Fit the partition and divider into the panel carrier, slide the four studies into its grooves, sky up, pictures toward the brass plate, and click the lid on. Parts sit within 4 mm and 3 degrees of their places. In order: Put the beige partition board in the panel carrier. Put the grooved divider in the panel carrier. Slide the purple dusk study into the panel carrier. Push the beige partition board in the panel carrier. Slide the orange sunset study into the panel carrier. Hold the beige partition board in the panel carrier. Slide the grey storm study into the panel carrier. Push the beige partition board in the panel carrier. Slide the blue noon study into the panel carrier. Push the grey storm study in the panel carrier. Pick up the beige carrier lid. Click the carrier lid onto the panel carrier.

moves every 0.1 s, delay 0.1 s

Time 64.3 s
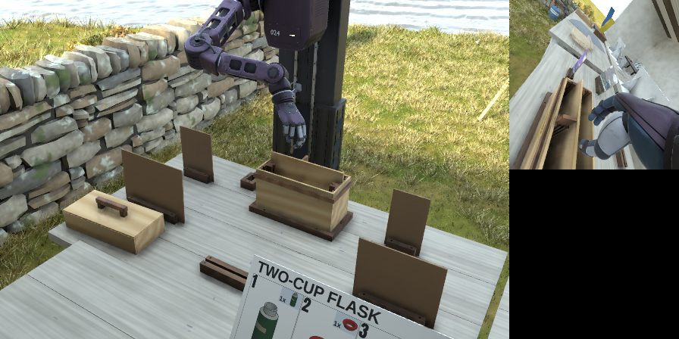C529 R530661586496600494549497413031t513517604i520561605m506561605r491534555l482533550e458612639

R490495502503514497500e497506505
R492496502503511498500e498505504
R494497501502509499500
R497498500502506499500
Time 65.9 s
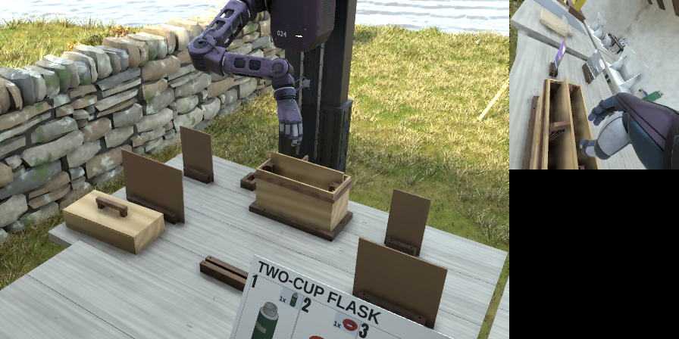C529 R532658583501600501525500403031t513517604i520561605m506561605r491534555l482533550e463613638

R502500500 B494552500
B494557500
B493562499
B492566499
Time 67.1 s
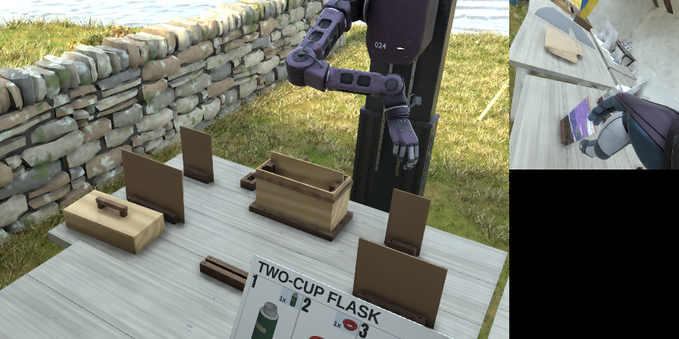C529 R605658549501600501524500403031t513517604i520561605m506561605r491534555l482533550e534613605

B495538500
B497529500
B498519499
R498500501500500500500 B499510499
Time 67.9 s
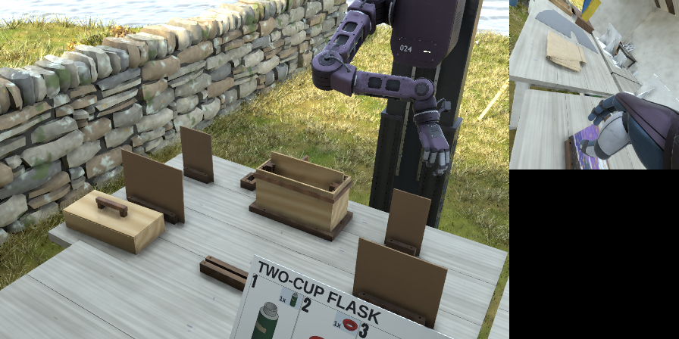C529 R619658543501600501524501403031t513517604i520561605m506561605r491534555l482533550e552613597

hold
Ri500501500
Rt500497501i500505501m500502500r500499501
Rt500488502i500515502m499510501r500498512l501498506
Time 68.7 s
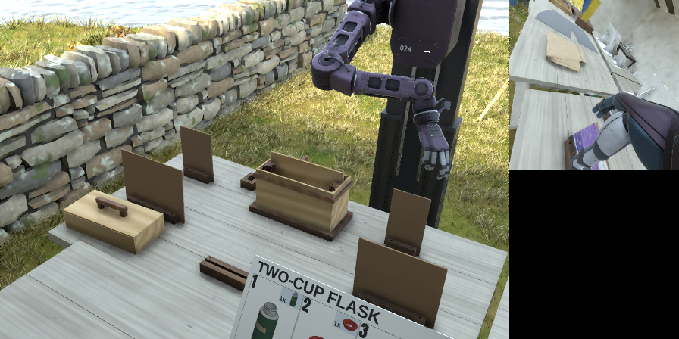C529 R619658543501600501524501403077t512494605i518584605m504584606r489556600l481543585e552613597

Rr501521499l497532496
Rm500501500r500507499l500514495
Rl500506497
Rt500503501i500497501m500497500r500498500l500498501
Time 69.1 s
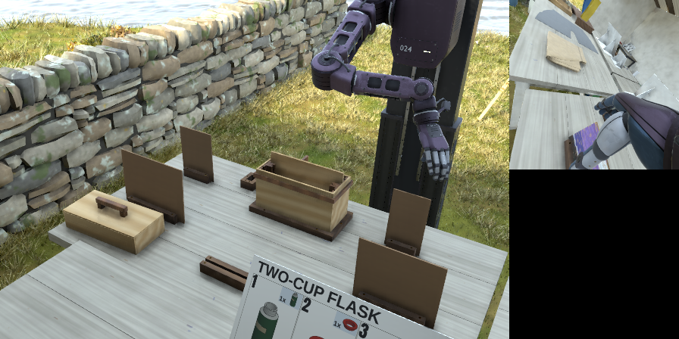C529 R619658543501600501524501403080t512490603i518589604m503590605r489589602l477586587e552613597

R500500500500501500500t500515501i500484501m500487500r500489500l500490505
R499500499500503500500t500511501m500487500r500489500l500491504e500496498
R497501498500506500500t500511500i500488500m500487500r500489500l500491503e500491495
R496501496500508500500t500509499i500488500m500488500r500489500l500488501e501488493
R494502495500511500500t500511500i500488500m500488500r500489500l500487501e502489493
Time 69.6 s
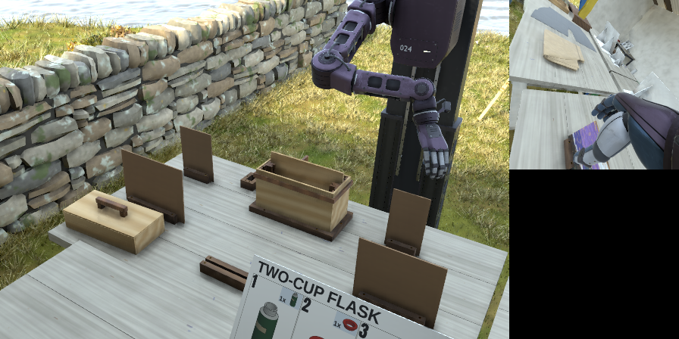C529 R619658542501600501520501402059t512503605i518573605m503576605r489577603l477576591e552611596

R492502494500513501500t500512500i500495500m500489500r500489500l500495500e502488493
R491503494500514501500t500504500i500496500m500495500r500495500l500496500e503489493
R491503494500514500500t500503500m500497500r500495500e504489493
R491502494500514500500i500498500e504489493
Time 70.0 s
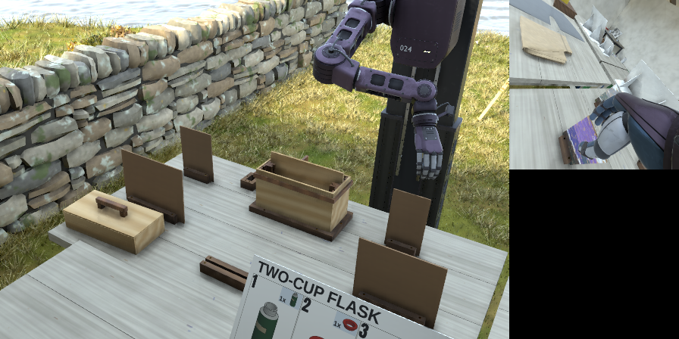C529 R615660539501600501503501400035t512515605i518563605m503562605r489564603l476565592e553606593

R491502494500514501500t501515497i500492498m500495499e505489493
R492502494500514501500t500503500i500498500m500499500e507489492
R492502493499514500500t500499500i500502500e507488492
R492502494499514500500i500504501e507487492
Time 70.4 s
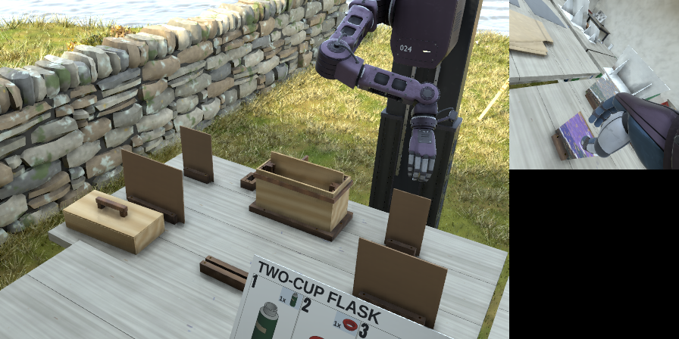C529 R610661537500600501482501402022t513523603i518557605m503559605r489562603l476563592e555602590

R491502494500514500500e507489493
R491502494500514501500e508490493
R491503494500514501500e509490493
R492502494500513500500e509493494
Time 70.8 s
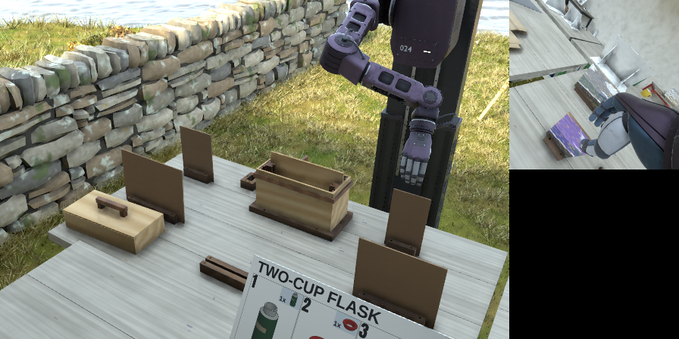C529 R606662534501600500463500407030t512518604i518561605m503561605r489562603l476563592e558597587

R494501495500511500500
R495501497500509501500
R497501498500506501500
R499500499500503500500
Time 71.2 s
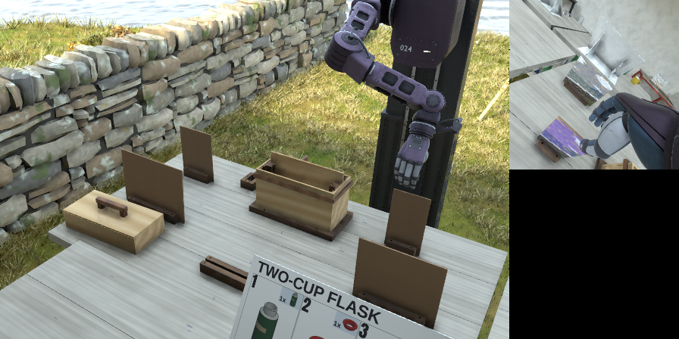C529 R603663532500600500448500414030t512518604i518561605m503561605r489562603l476563592e560596586

hold
hold
R501502501
R501504500499500501500e500509502
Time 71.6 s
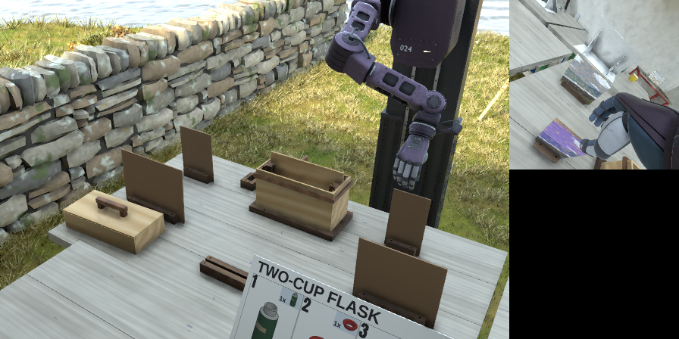C529 R602663531500600500446500416030t512518604i518561605m503561605r489562603l476563592e561596586

R502508500498499501500e501514503
R503511500497499501500e502517504
R503515499497498502500e504520505
R503518498497498502500e505523506
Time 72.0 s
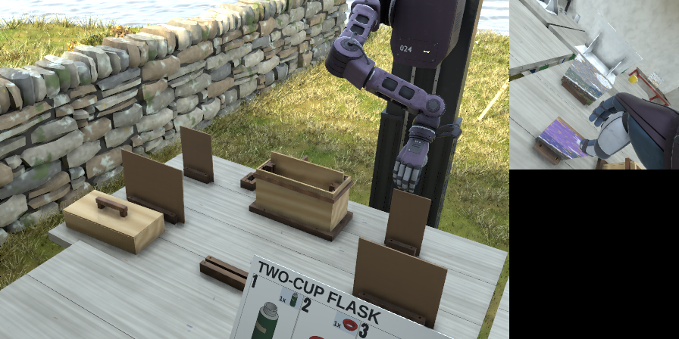C529 R603666531499600498447498415030t512518604i518561605m503561605r489562603l476563592e561601587

R503517499497498502500e505521506
R503514500497499502500e504517505
R502509500497499502500e503512504
R501506500e502511504
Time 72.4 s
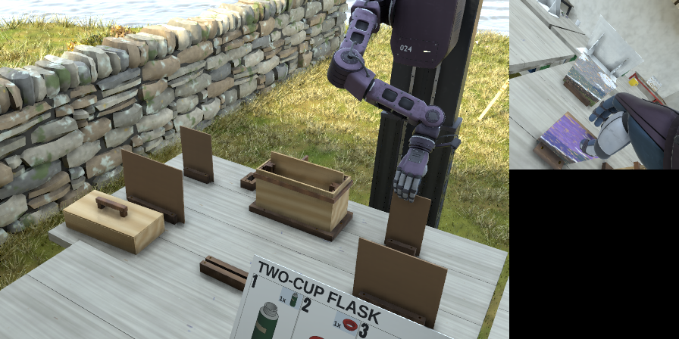C529 R603673530496600494449493414030t512518604i518561605m503561605r489562603l476563592e563609589

hold
hold
hold
R501500500t500505500i500494500m500496500r500494500l500495500
hold
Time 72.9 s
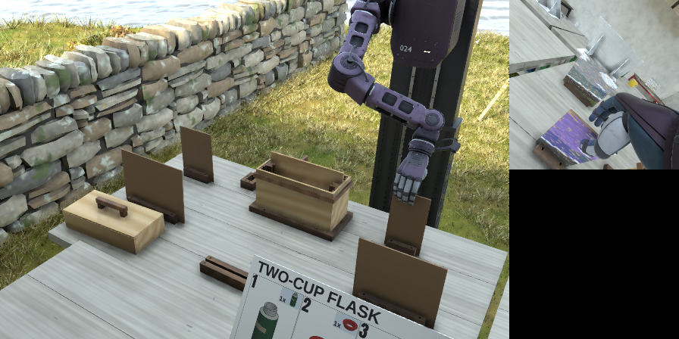C529 R603674530495600493449491414030t512518604i518561605m503561605r489562603l476563592e563612590

Ri500494500m500495500r500494499l501495500
Rt500504500i500494500m500495500r500494499l501495500
Ri500494500m500495500r500494500l500494500
Rt500503500i500494499m500495500l500495500
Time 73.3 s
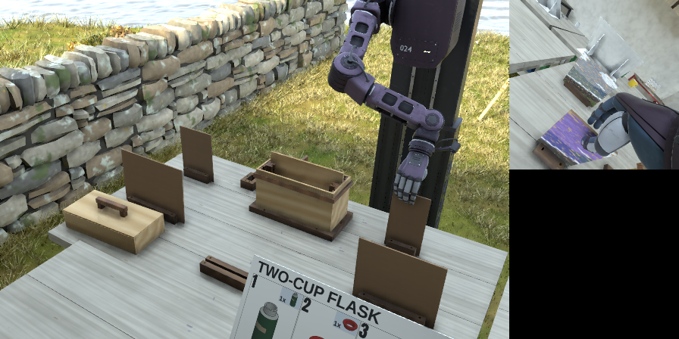C529 R604674530495600492449491414018t513523604i518554606m503555605r489554602l477556592e563612590

Rt500503500i500494499m500495500r500495500l500495500
Rt500504500i500495500m500495500r500495500l500494500
Rt500504500i500496500m500495500r500495500l500494500
Rt500504500i500496500m500495500r500495500l500494500
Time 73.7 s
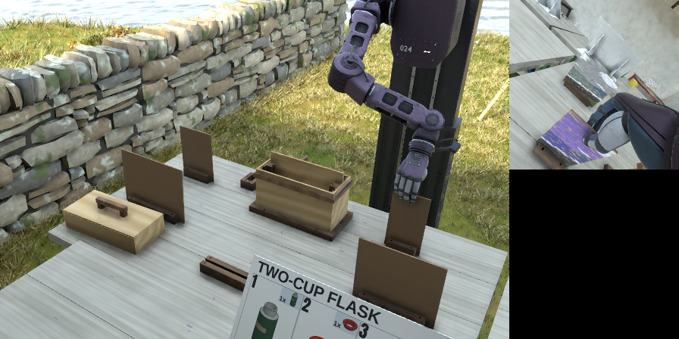C529 R604674530495600492449491414008t513527604i518546605m503549605r489547602l477549592e564612590

Rt500504500i500496500m500495500
Rt500501500i500499500m500500499r500495500l500497500
Rt501510496i499495497m500499498l500497500
Rt502520492i499490495m500496498r501497498
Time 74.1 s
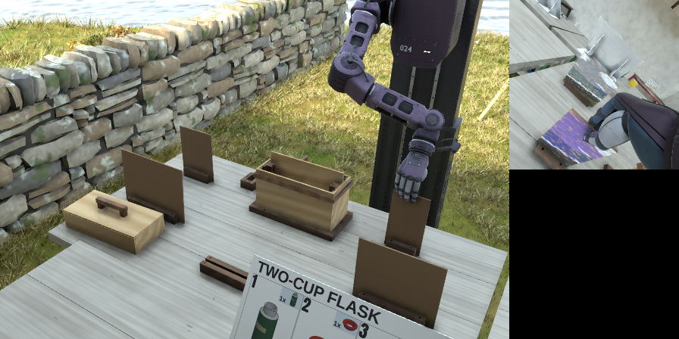C529 R604674530495600492449491414002t513529605i518544606m503544605r489543603l476543592e564612590

Rt503527487i499489494m500494498r501495498
Ri499489494m500496498r501496498
Rt503528487i500487494m501495498r501497499l501498500
Rr501496498
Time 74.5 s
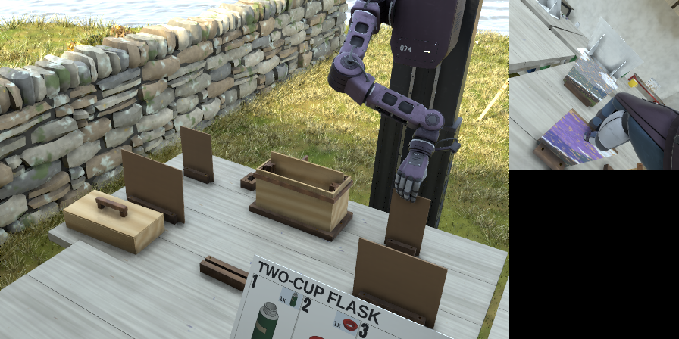C529 R604674530495600493449491414000t513530604i518541605m503542604r489541603l476541592e564612590

Rt503527487i497488494l501498499
Rr500497498
hold
R500498501
R501495501
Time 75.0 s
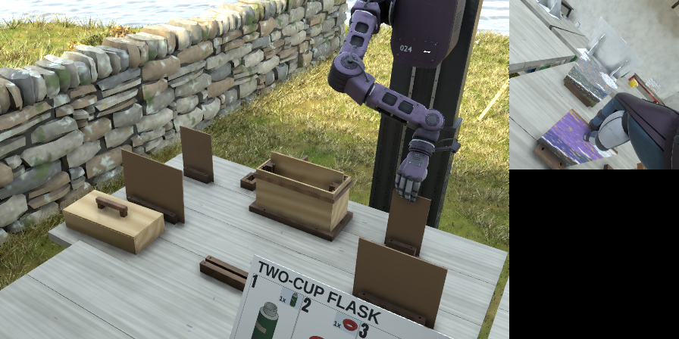C529 R604674530496600493450491414000t513530604i516541605m504541604r489541602l476540592e563612590

R501491501e499490496
R501488501e499483493
R501485501e498479492
R501481501e499476491
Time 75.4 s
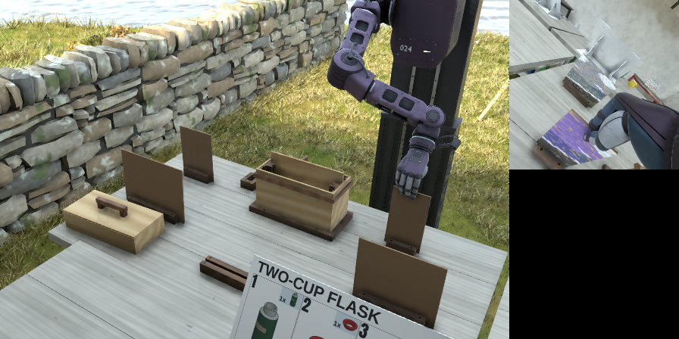C529 R604671530496600492450491414000t513530604i516541605m504541604r489541602l476540592e563608589

R501477501e499473491
R501475501m500495497l499500500e499471492
R501473502t503527487r501498499l500499500e498467493
R499470504e496465495
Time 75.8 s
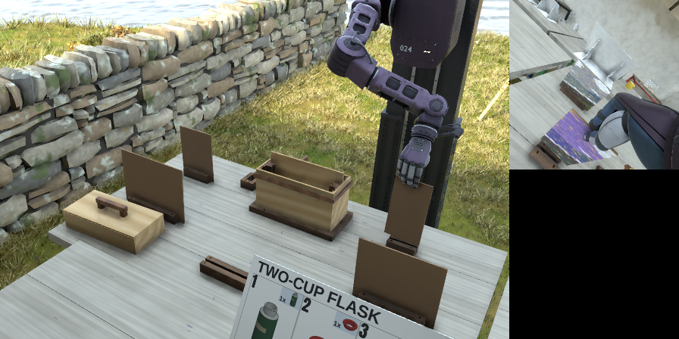C529 R604663530495600492449491414000t513530604i516541605m504541604r489540602l477540592e562597585

R496469506e493463498
R492467509e492460500
R488467512e492455503
R486467515r500499500e490452507
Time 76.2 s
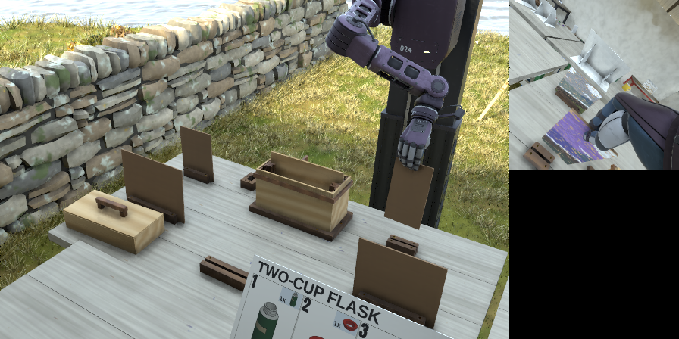C529 R602650533496600492449491414000t513530604i516541605m504541604r490540602l477539592e560582584

R485469517e491452510
R485472517e495452512
R486474515e497456513
R488477513e494467514
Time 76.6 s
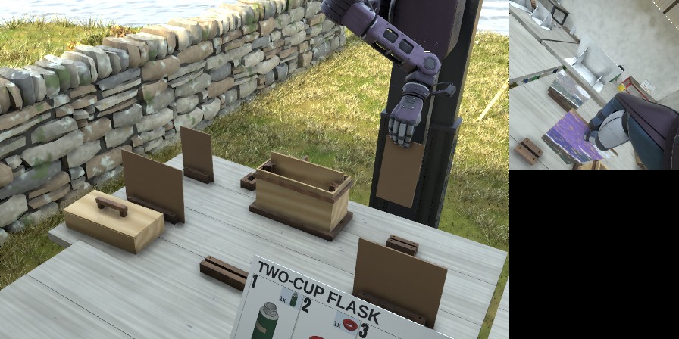C529 R595638539496600492449491414000t513530604i516541605m504541604r489540602l477539592e556563588

R489480512e490477514
R490482510
R492485509
R494488508
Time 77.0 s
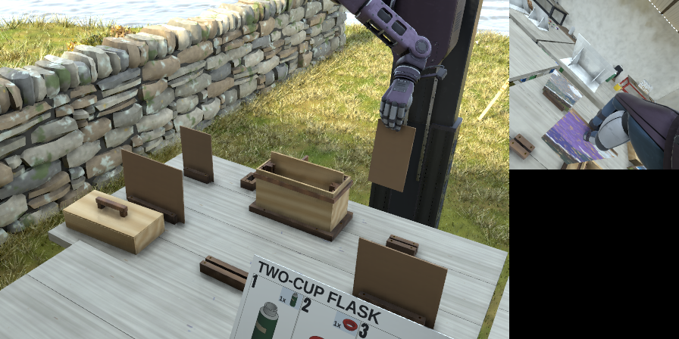C529 R590629544496600492449491414000t513530604i516541605m504541604r489540602l477539592e553552594

R495489506
R497492504
R499495503
R500497502
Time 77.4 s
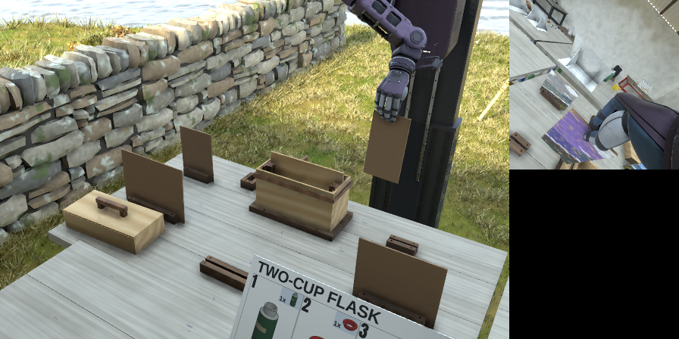C529 R588625547496600492449491414000t513530604i516541605m504541604r489540602l477539592e550548597

hold
hold
hold
B500498500
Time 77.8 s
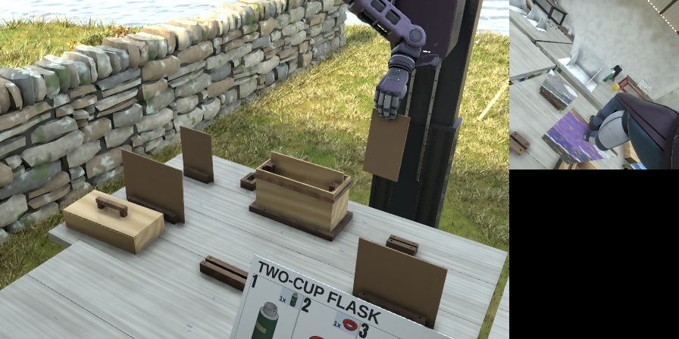C529 R587624547495600492449491414000t513530604i516541605m504541604r489540602l477539592e550548598

B499490500
B498480500
B497470500
B496461500
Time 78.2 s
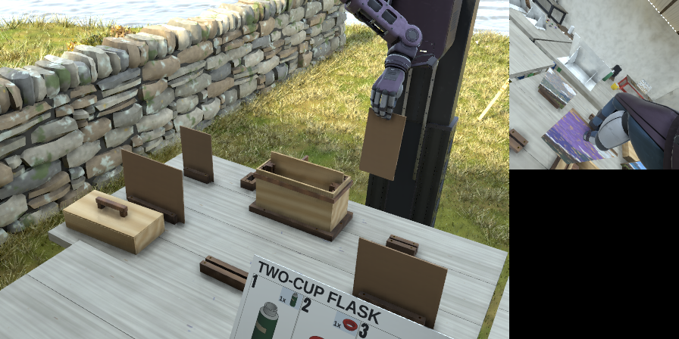C529 R584624550495600493449491414000t513530604i516541605m504541604r489540602l477539592e547548600

B495453500
B495446501
B494441501
B494440500
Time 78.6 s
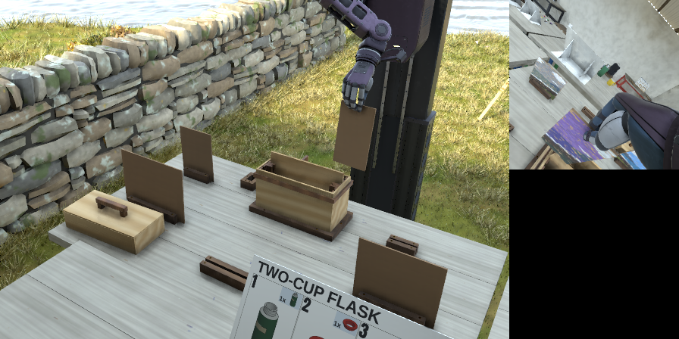C529 R566624563495600493449491414000t513530604i516541605m504541604r489540602l477539592e531548612

B494439500
B494441500
B494444501
B495448501
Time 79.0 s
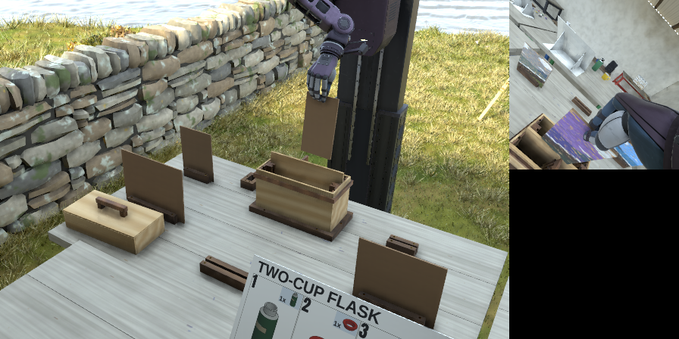C529 R545624579496600492449491414000t513530604i516541605m504541604r489540602l477539592e510548628

B496454500
B496463500
Rt502528487i500487494m500494497 B497473500
B498483500
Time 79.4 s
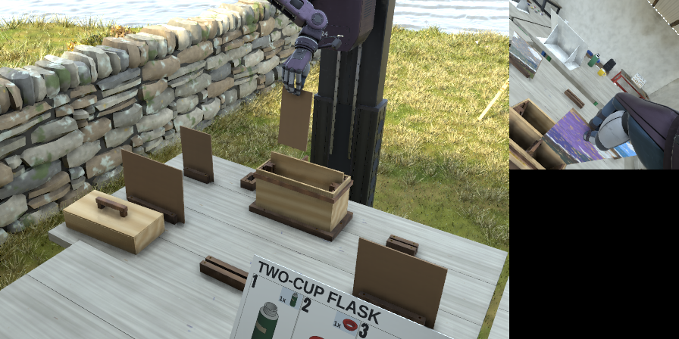C529 R530624591496600492450491414000t513530604i516542605m504541604r489540602l477539592e495548640

Rt502527487i500488494
Ri499491496m501495497
Ri499489495
Ri500486493
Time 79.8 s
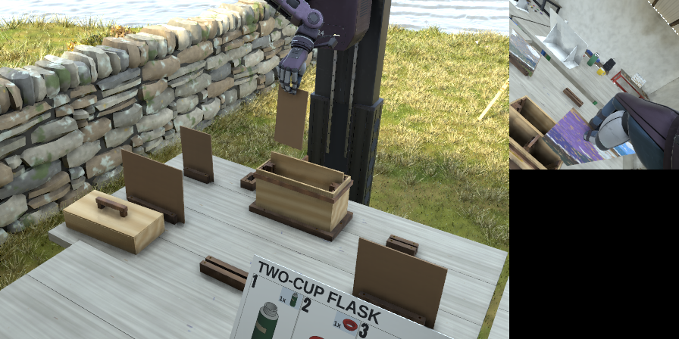C529 R529624592495600493450491414000t513532604i517543606m504542604r489540602l477539592e491548642

Rt501525488m500492496
Ri500482491m500492495
Ri499485493
hold
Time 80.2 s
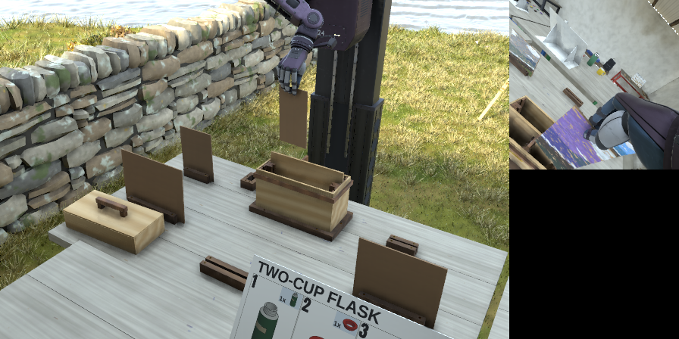C529 R528624592496600492450491414000t514532604i518544606m504542604r489540602l477539592e491548642

hold
R501500500i500482492
R500501500500499500500t500524489r501497499
R500503500500497501500
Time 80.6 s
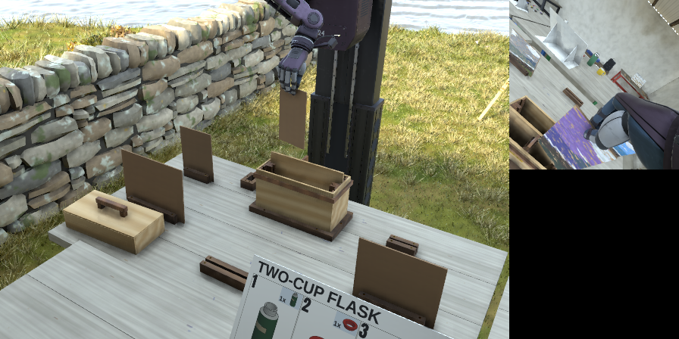C529 R528624592495600492450491414000t513532604i517544606m504542604r490540602l477539592e491548642

R499504500500496501500i499485493
R499505500500495501500t500525488i498487494
R498506499500495502500i499485493
R499507499500495502500i501481491
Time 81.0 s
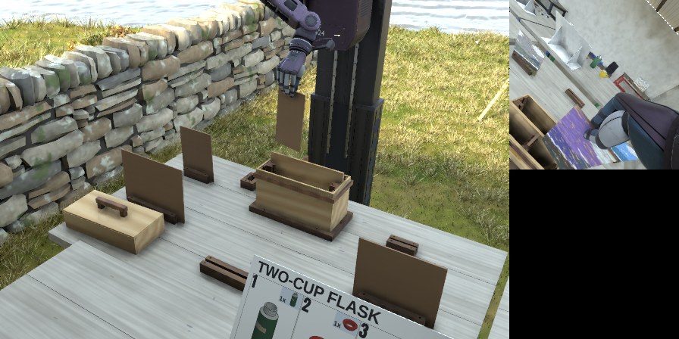C529 R528626592495600492455491411000t513533604i514544606m504542604r490538602l477539592e490549643

R499508499500495501500
R500510499500496501500i499484493
R500511499
R501512499500499500500
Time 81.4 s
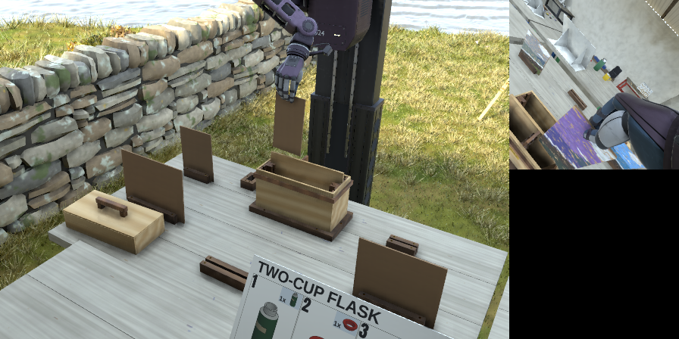C529 R527630591493599492461490408000t514532604i517544606m504542604r490539602l477539592e489551642

R502512500i500482492r500498499
R502510500499499500500
R502508500
R502505500
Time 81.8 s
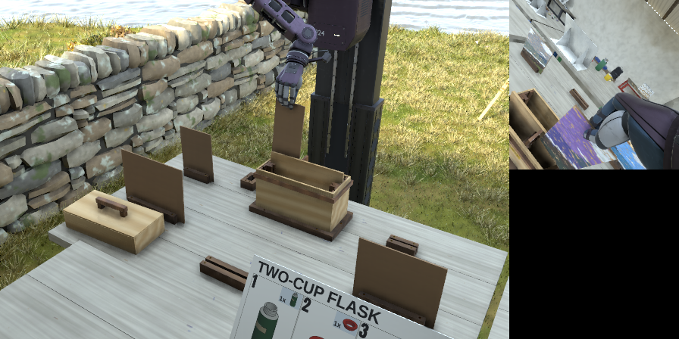C529 R527635591494599491462490408000t514532604i517544606m504542604r490539602l477539592e489555641

R501503500
Ri499484492
hold
hold
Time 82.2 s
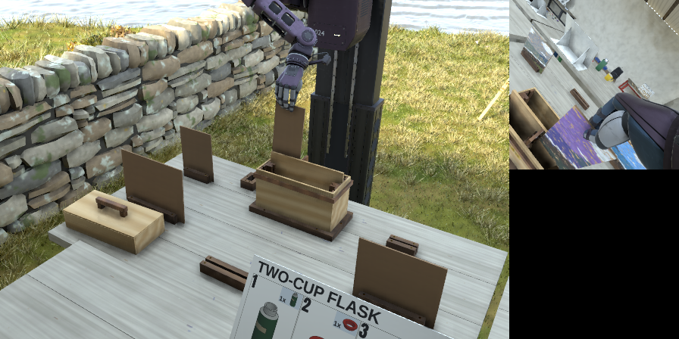C529 R527636591494599491462489408000t514532604i518544606m504542604r490539602l477539592e489557640

hold
R502500501501499500500
hold
R502500501500498499500
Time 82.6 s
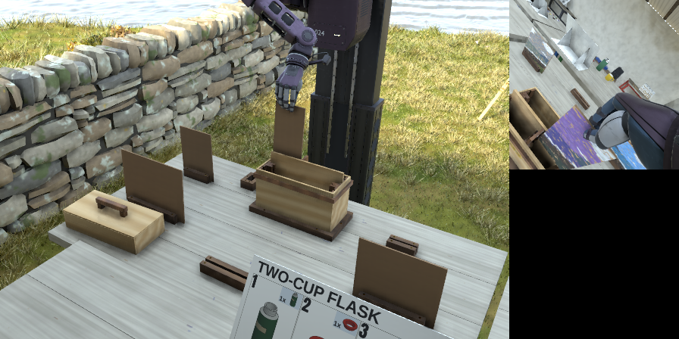C529 R527636591494599492463490408000t514532604i518544606m504542604r490539602l477539592e489557640

R502500501500498498500
R502501501500497498500e494506503
R502501500e491509503
R502501500500498499500e492509503
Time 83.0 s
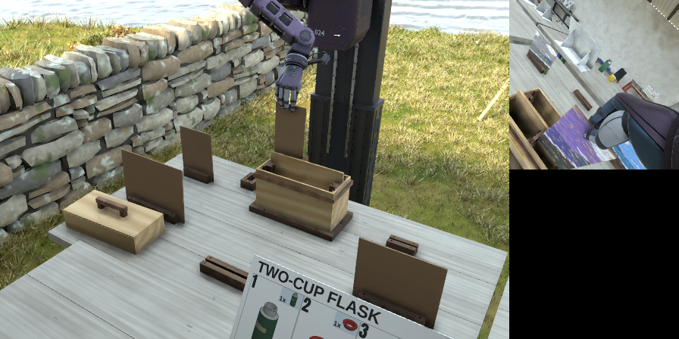C529 R527637591496600492466491407000t514532604i518544606m504542604r490539602l477539592e487558641

R502500500500498499500t499524489i498485493e494505503
hold
hold
Ri497488495r501497498
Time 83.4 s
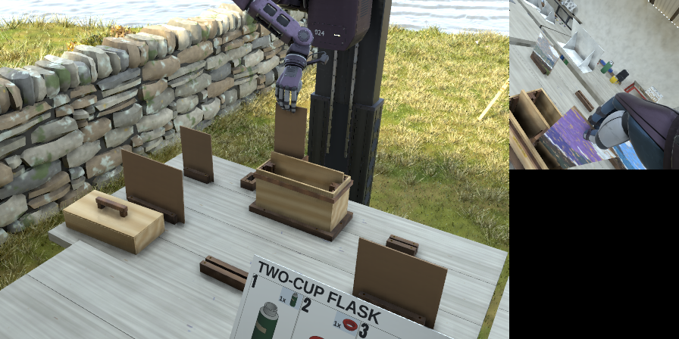C529 R528637591497600492467491406000t514532604i520543606m504542604r490540602l477539592e485560642

hold
hold
Ri497486494
hold
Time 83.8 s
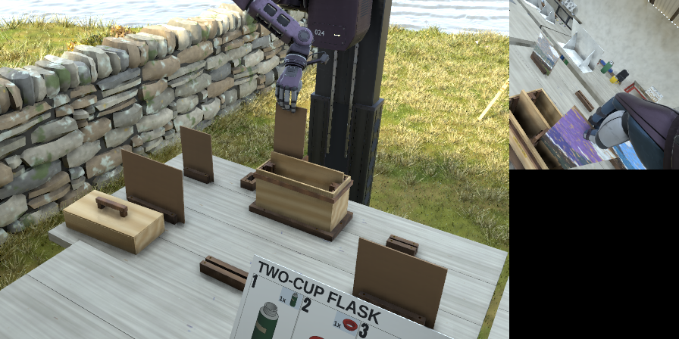C529 R528637591497600492467491406000t514532604i519544606m504542604r490539602l477539592e485560642

hold
hold
R502500501501501500500
hold
R503500501500502500500
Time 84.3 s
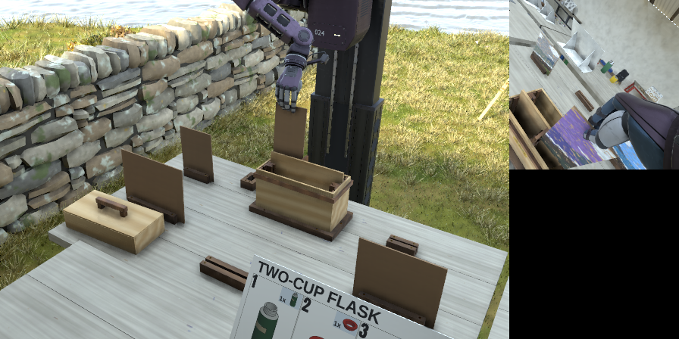C529 R528637591497600492467492406000t514532604i519544606m504542604r490540602l477539592e485560642

R503500502
R502501502500502500500
hold
R502500501500501500500
